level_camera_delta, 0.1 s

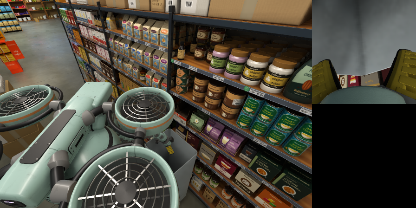R 110 1005 702, 54 84 -2, 5 -1 100, 81. Camera 1901, -1 62 79, 100 2 0

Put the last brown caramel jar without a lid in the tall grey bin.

R494450498500509504499
